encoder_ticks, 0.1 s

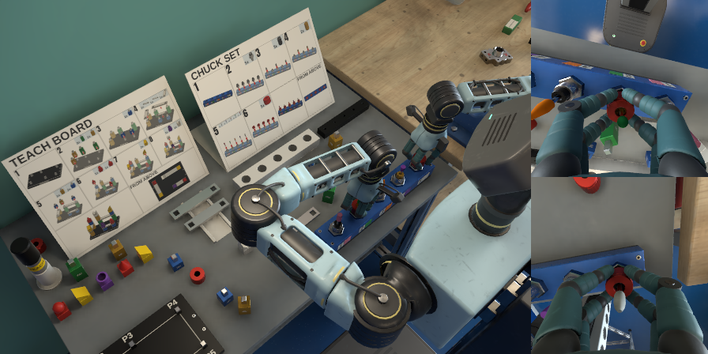R joints 56 83 -62 141 83 -89 157, 317 -264 85, 0 0 -100, -17 -99 0, 12, tips 19 -14 130, 19 14 130, -19 14 130, -19 -14 131. L joints 89 13 -94 114 -93 86 -157, 315 -35 85, 0 0 -100, -21 98 0, 4, tips 20 10 127, 19 -10 128, -19 -14 129, -19 16 130. Torso joints 726. Base. Camera -25 554 1119, 44 -37 -82, -64 -77 0
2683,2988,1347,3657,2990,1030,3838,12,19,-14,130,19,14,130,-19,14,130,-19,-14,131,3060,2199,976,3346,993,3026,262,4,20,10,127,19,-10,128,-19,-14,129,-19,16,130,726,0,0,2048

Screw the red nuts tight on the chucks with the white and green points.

2679,2988,1351,3660,2987,1029,3947,0,19,-7,127,19,3,126,-19,3,126,-19,0,125,3064,2197,974,3347,994,3029,154,0,19,-3,121,19,13,114,-19,15,113,-19,-14,113,726,0,0,2048
